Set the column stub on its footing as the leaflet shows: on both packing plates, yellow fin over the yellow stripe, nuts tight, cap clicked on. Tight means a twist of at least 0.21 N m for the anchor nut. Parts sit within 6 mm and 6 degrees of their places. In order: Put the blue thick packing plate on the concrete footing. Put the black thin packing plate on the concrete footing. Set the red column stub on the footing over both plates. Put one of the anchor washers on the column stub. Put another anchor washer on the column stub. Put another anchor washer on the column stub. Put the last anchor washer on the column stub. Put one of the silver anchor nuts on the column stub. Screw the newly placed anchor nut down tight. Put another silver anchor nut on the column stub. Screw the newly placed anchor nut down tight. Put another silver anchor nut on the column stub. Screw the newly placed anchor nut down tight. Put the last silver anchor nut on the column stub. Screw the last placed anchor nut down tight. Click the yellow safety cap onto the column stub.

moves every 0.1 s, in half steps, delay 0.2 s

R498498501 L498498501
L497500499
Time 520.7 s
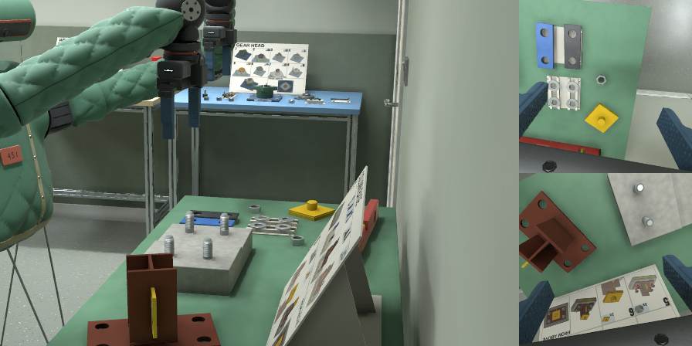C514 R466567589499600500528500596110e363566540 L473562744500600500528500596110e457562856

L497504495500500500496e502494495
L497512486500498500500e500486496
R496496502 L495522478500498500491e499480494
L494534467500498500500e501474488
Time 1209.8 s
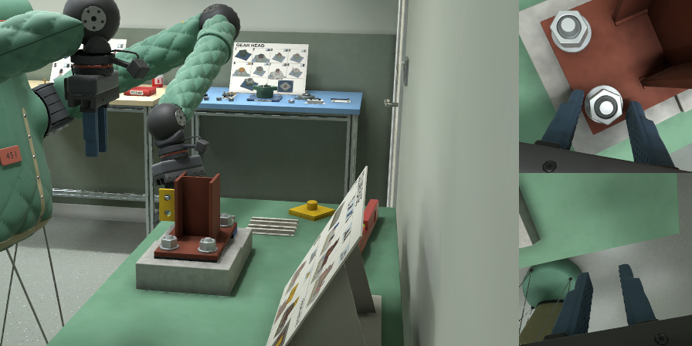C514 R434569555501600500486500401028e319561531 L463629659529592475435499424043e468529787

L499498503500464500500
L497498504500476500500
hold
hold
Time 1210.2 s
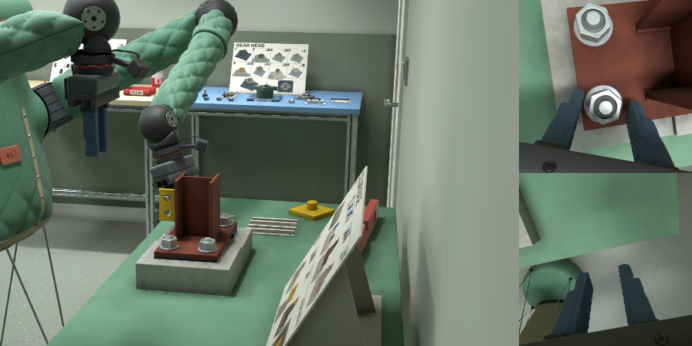C514 R434569555501600500486500401028e319561531 L463630659534592482454499411043e467526782

hold
hold
L498498501500500500496
hold
L496496502
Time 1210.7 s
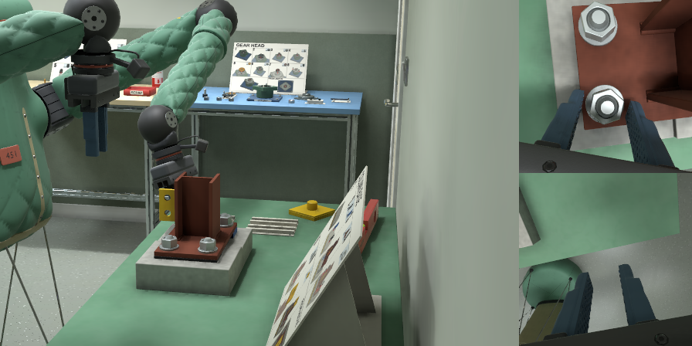C514 R434569555501600500486500401028e319561531 L463630659534592483456499410043e467525781

L496496502500500500496
hold
L499498503
L499498503500500500496
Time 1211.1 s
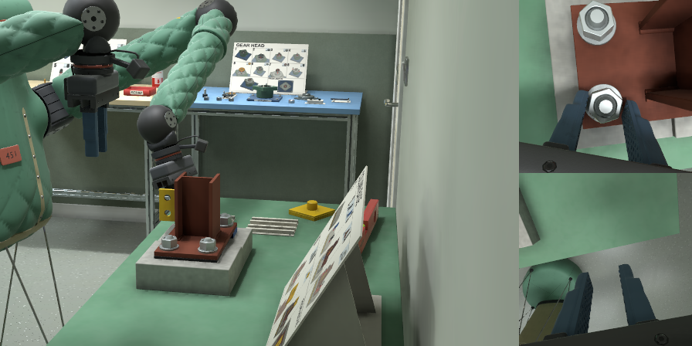C514 R434569555501600500486500401028e319561531 L463630659534593483456499410035e467525781

hold
L499498503500500500496
hold
L498496501500502500496
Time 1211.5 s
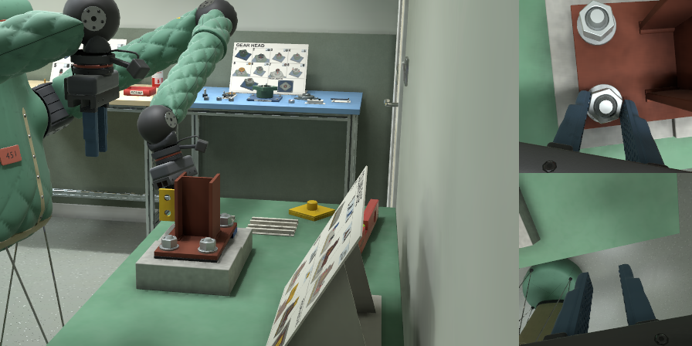C514 R434569555501600500486500401028e319561531 L463630659534593483456499410031e467525781

hold
hold
hold
L498496501499516498500
L498496501499532498500
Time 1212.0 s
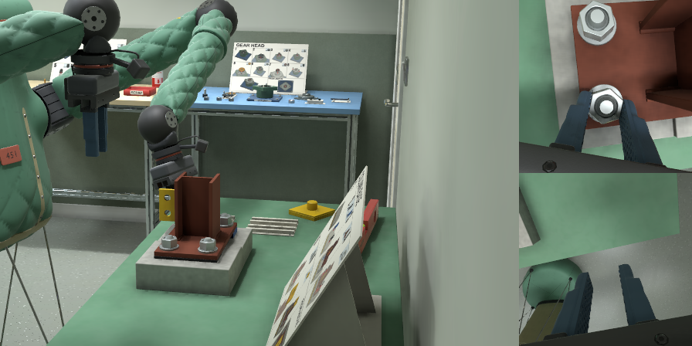C514 R434569555501600500486500401028e319561531 L463630659534593483456500410029e467526781

L498496501500540500500e510522524
L498496501500540500500
L498496501500532500500
L498498501500488500500
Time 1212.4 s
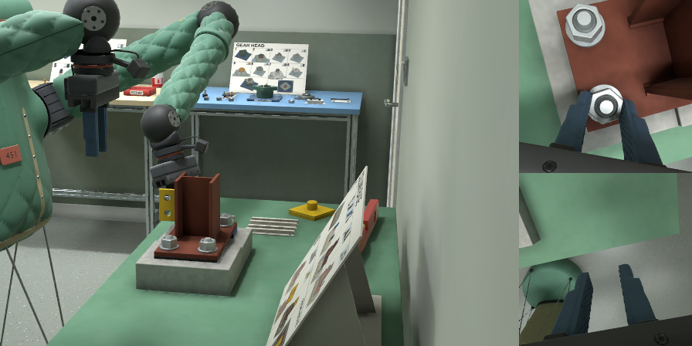C514 R434569555501600500486500401028e319561531 L463630659530593477440500420029e468528785

L496498502500478500506
L496498502500492500506
hold
L497496504498498501506
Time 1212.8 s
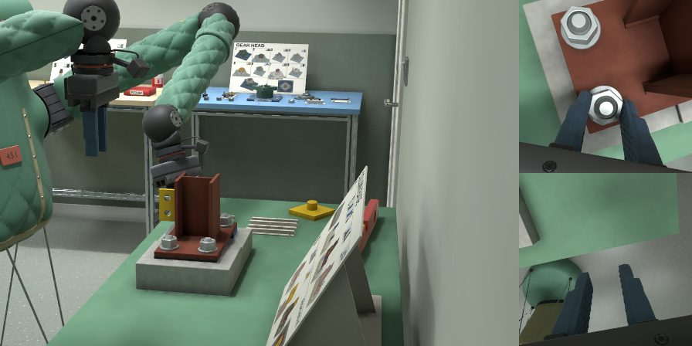C514 R434569555501600500486500401028e319561531 L463630659530593477438500421030e468528785

L497496504498498501490
hold
hold
hold
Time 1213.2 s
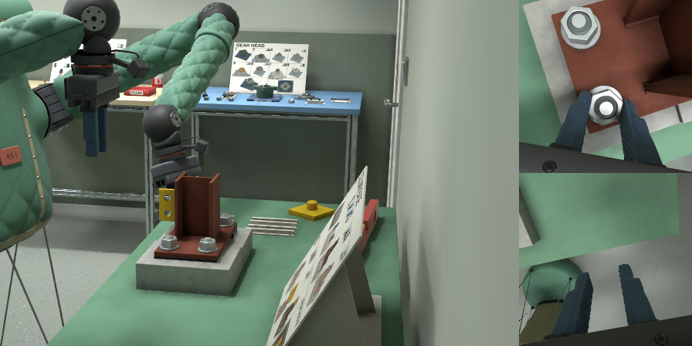C514 R434569555501600500486500401028e319561531 L463630659530593477439500421029e468528785

L496496502500500500500
L496496502500502500500
hold
L497496504500504500500
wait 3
L496498502500502500515
hold
hold
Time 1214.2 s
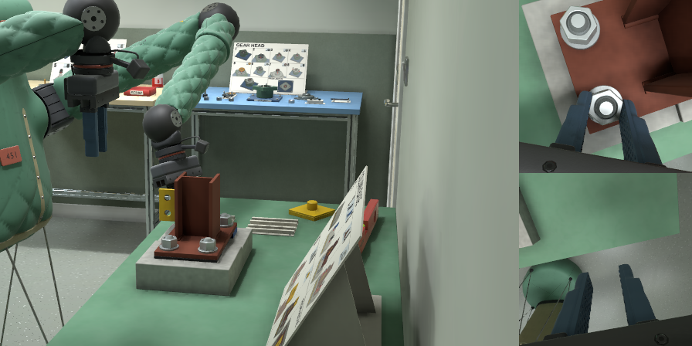C514 R434569555501600500486500401028e319561531 L463630659530593476438500422029e468529786

hold
L499496503
hold
hold
hold
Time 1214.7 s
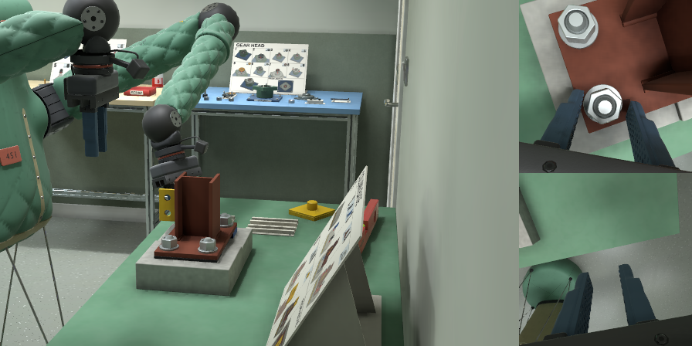C514 R434570555501600500486500401028e319561531 L463630659530593476437500422044e468529786

hold
hold
L497496504
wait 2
L499498503
hold
L499496503
L499492503
L499486503e500498496
L498474505e497492499
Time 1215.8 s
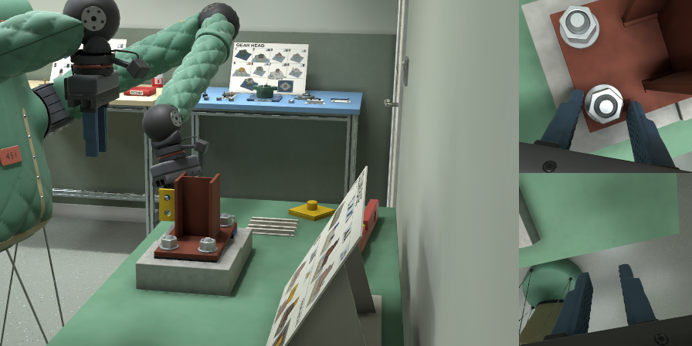C514 R434569555501600500486500401028e319561531 L463629659530593476437500422044e468529786

L497464508e496490505
L501456515e493490517
L506450526e491490531
L519458546e494498550
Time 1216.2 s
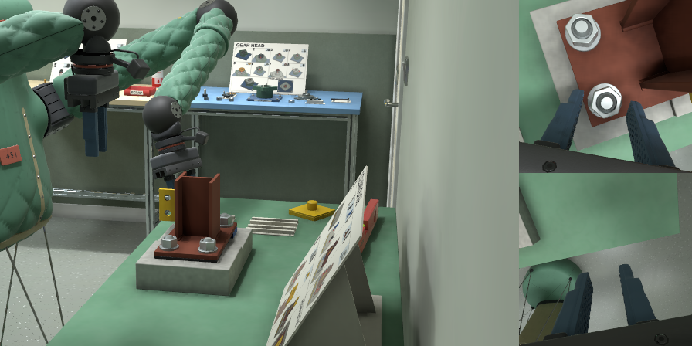C514 R434569555501600500486500401028e319561531 L463624660530593476437500422044e467526788

L533470564e497506569
L548480577e495516579
L555490577e497524578
L561500572e499530572
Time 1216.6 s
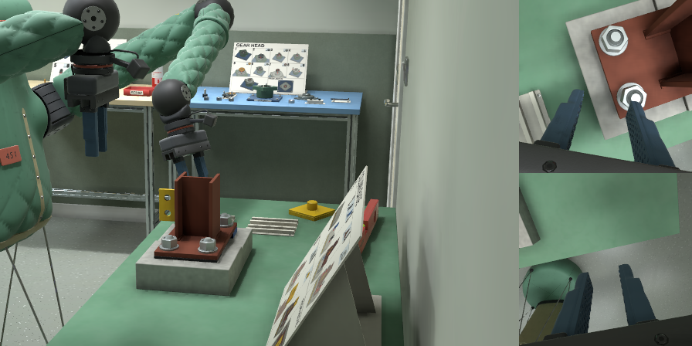C514 R434569555501600500486500401028e319561531 L470616673530592476437500422044e464524805

L568504568e501534564
L572508567502500504500e500536558
L571508565505500506500e501534547
L573506568508502507500e500534545
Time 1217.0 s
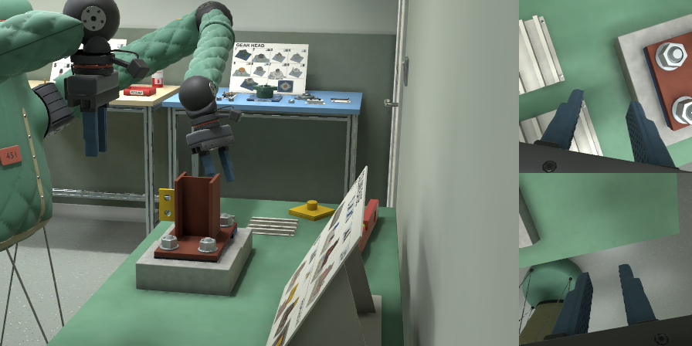C514 R434569555501600500486500401028e319561531 L482617686529593476437500422044e462529818

L574504570509502509500e501532538
L570506568507502510500e502530530
L572506567509502509500
L571504565509502509500
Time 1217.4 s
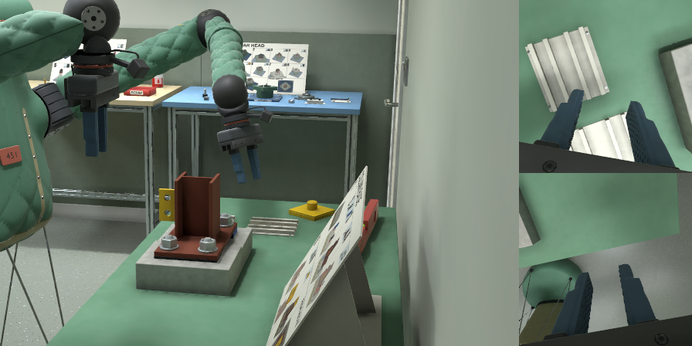C514 R434569555501600500486500401028e319561531 L498619700523596481436500423044e461535830

L573504564509502509500
L572504567509502509500e506524508
L568506567509502509500e507520501
L570506568510500511500e508518498
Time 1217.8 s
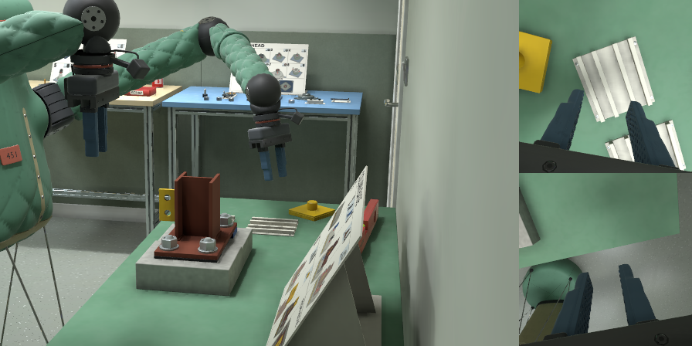C514 R434570555501600500486500401028e319561531 L514620713515598487435500424044e460541837

L568508564509500509500
L563512562507502510500
L554520558507502510500
L540532547509502509500
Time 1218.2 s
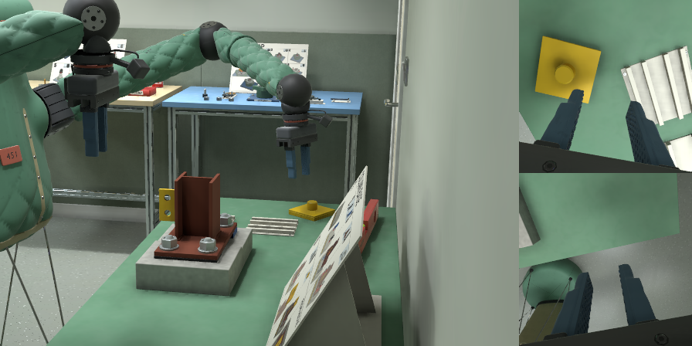C514 R434569555501600500486500401028e319561531 L530623729506600494434499425044e461545839

L525542532508502507500
L510542520505502504500e518518478
L504534512503500501500
L499522507
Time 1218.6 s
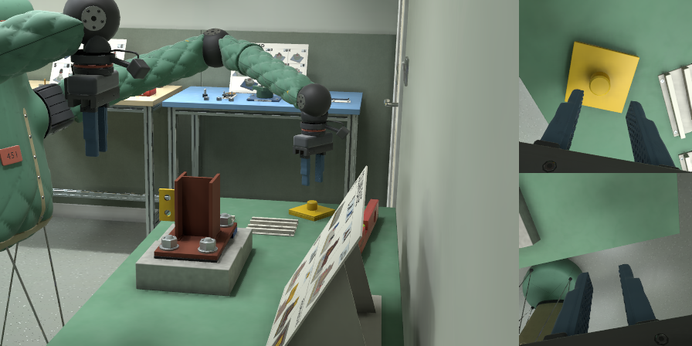C514 R434570555501600500486500401028e319562531 L537631736500600498433499426044e463549838

R497496504 L498514505
L498504505500500500500
hold
hold
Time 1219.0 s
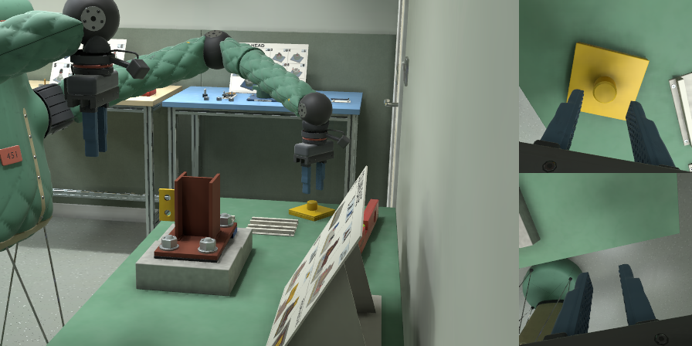C514 R434569555501600500486500401028e319562531 L537635737500600499433500426044e464551838

hold
L498506501
L498516501500500500497
L497526504
L497528504500502500500
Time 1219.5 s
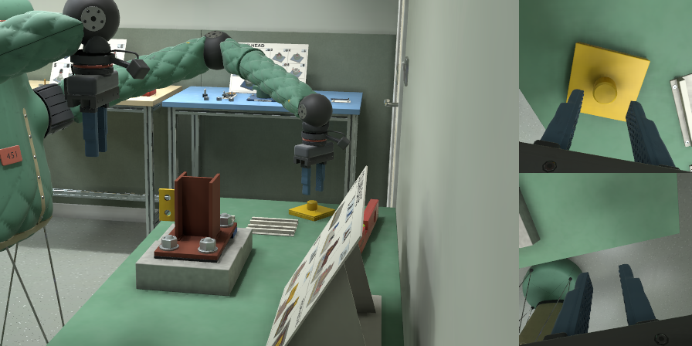C514 R434570555501600500486500401028e319562531 L537637737500600499433500426044e464551838

L497532504
L496532502
L496526502
L498516501
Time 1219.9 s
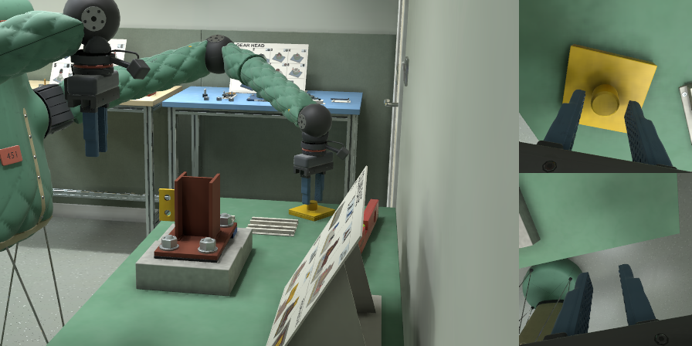C514 R434570555501600500486500401028e319562531 L537643737500600500432500426041e465554837

L499508503
hold
hold
L498496501500500500460
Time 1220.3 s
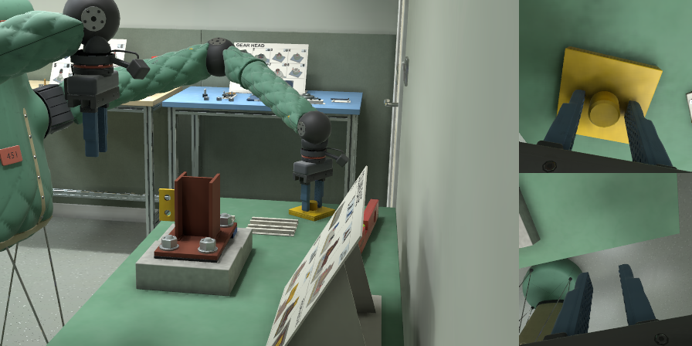C514 R434570555501600500486500401028e319562531 L536647737500600500432500427041e466556837

hold
hold
L497498504
hold
hold
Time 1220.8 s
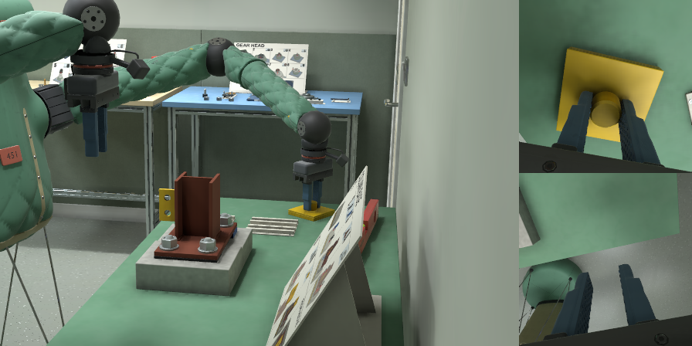C514 R434570555501600500486500401028e319562531 L536647737500600500432500427026e466556837

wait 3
L499496503
L499494503
L499488503
L496478502
L496466500e503488487
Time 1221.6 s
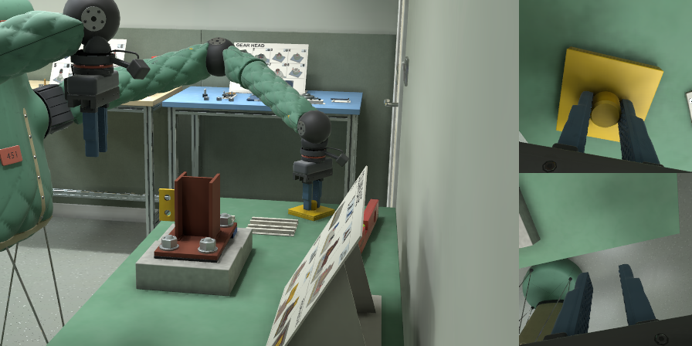C514 R434570555501600500486500401028e319562531 L536647737500600500432500427026e466556837

L496454500e502482486
L495446498
L488438490500498500500
L482428478500494500500
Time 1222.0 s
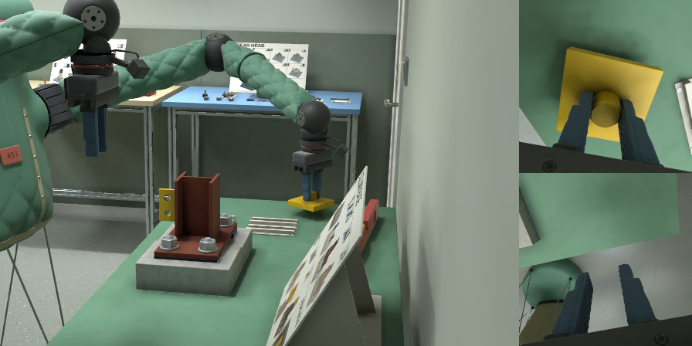C514 R434569555501600500486500401028e319561531 L536639737500600500432500427026e465552838

L472426463500490500500
L464430451500488500500e505466462
L457432441500486500500e505460453
L452436437500486500500e506462450
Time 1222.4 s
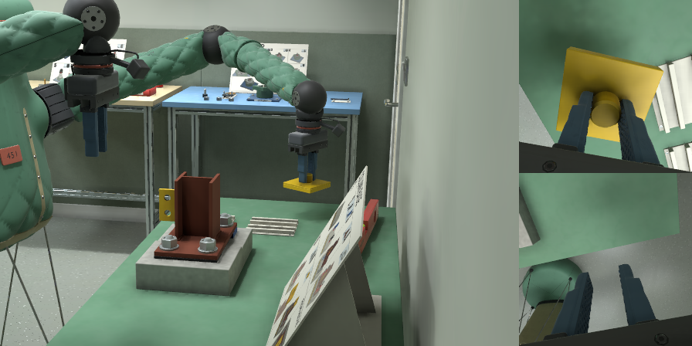C514 R434570555501600500486500401028e319561531 L531625730500600500436500423026e463547836

L449440436498486501500e508468449
L449440436498486501500e507468447
L451444435501486502500e507468443
L454442431500484500500e506466436
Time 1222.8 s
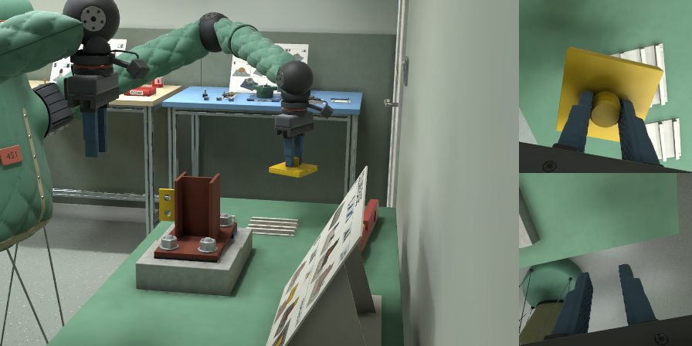C514 R434570555501600500486500401028e319561531 L521611716500600499445500417026e463537829

L453442430500484500500e505468435
L448444428500486500500e503468436
L445448427500486500500e501466432
L443456428498486501500e501470432
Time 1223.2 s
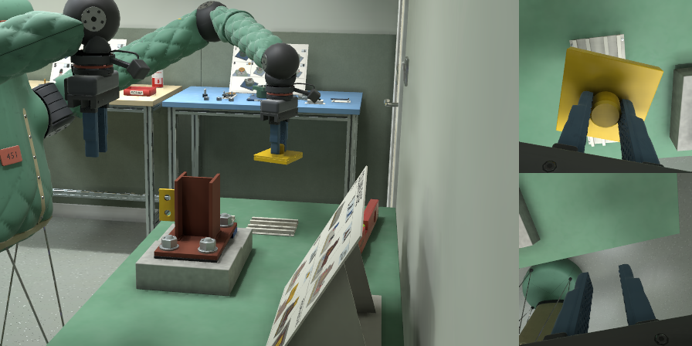C514 R434570555501600500486500401028e319562531 L511600700500600500455500411026e462528818

L446462429498486501500
L447466426500486500500
L446474424500484500500
L442480422500484500500
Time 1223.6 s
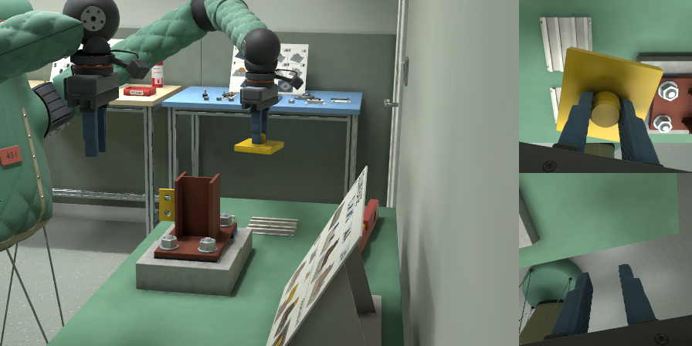C514 R434570555501600500486500401028e319561531 L500591684500600500465500407026e461520806

L444486421500486500500e497482414
L446490420498486501500e496484412
L446496420497486499500
L446500420499486498500
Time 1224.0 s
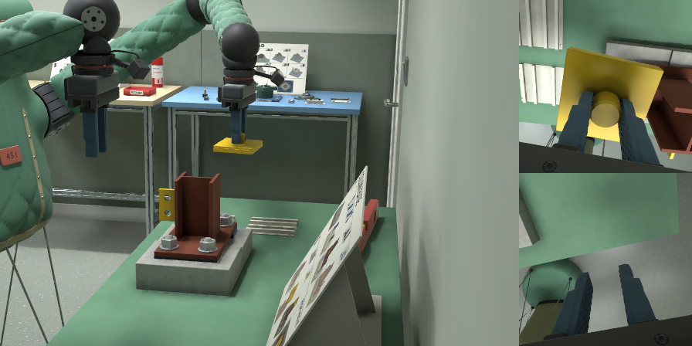C514 R434570555501600500486500401028e319561531 L488588666500600501475501403026e460514790

L450502429500490500500
L452502437498494501500
L460502448498496501500
L464502456
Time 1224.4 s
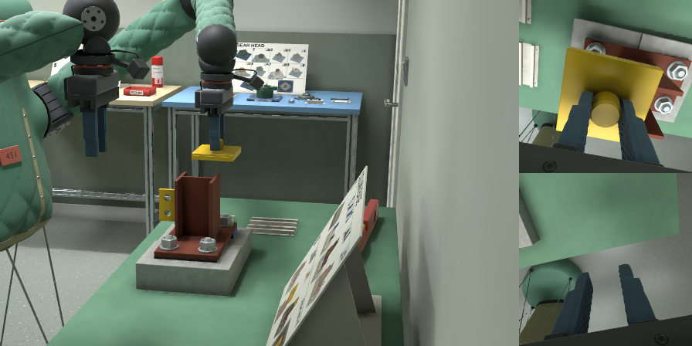C514 R434570555501600500486500401028e319561531 L477588649500600500484500401026e458511774

L471500465e495504446
L480498474
L485496483
L491498491
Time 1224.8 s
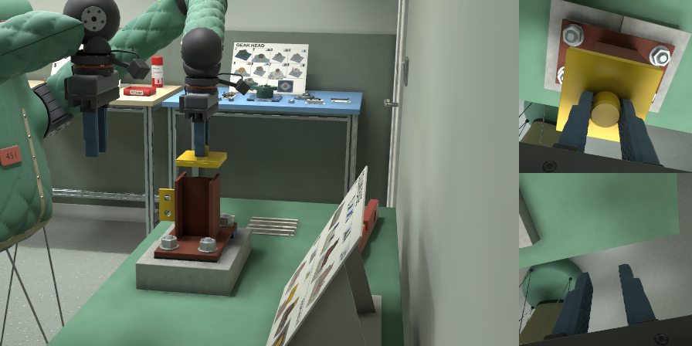C514 R434570555501600500486500401028e319561531 L470589639500600500485500401026e455510763

L496498497
L498498501
hold
hold
